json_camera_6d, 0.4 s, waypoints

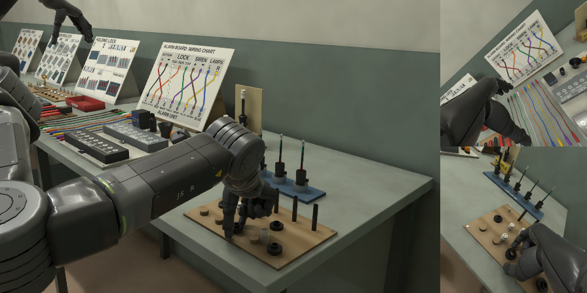R 30 144 740, -15 90 40, 51 -28 81, 21, tips 15 22 124, 15 72 126, 6 43 74, -10 40 66, -22 39 60. L -467 -338 1279, 0 95 32, -74 22 -64, 96, tips 15 12 123, 21 -106 124, 4 -106 125, -13 -107 122, -28 -104 102. Base. Camera 1197, 0 -95 -32
{"right": {"position": [0.030, 0.144, 0.740], "rotation": [-0.848, -0.324, 0.420, 0.510, -0.281, 0.813], "gripper": 0.021, "thumb": [0.015, 0.022, 0.124], "index": [0.015, 0.072, 0.126], "middle": [0.006, 0.043, 0.074], "ring": [-0.010, 0.040, 0.066], "little": [-0.022, 0.039, 0.060]}, "left": {"position": [-0.467, -0.338, 1.279], "rotation": [0.678, 0.238, -0.696, -0.735, 0.218, -0.642], "gripper": 0.096, "thumb": [0.015, 0.012, 0.123], "index": [0.021, -0.106, 0.124], "middle": [0.004, -0.106, 0.125], "ring": [-0.013, -0.107, 0.122], "little": [-0.028, -0.104, 0.102]}, "base": [0.000, 0.000, 0.000]}

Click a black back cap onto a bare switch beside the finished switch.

{"right": {"position": [0.030, 0.143, 0.741], "rotation": [-0.848, -0.321, 0.422, 0.511, -0.279, 0.813], "gripper": 0.019, "thumb": [0.015, 0.024, 0.124], "index": [0.015, 0.069, 0.126], "middle": [0.006, 0.043, 0.073], "ring": [-0.010, 0.040, 0.065], "little": [-0.022, 0.039, 0.060]}, "left": {"position": [-0.467, -0.338, 1.280], "rotation": [0.678, 0.238, -0.695, -0.735, 0.218, -0.642], "gripper": 0.096, "thumb": [0.015, 0.012, 0.123], "index": [0.021, -0.106, 0.124], "middle": [0.004, -0.106, 0.125], "ring": [-0.013, -0.107, 0.122], "little": [-0.028, -0.104, 0.102]}, "base": [0.000, 0.000, 0.000]}
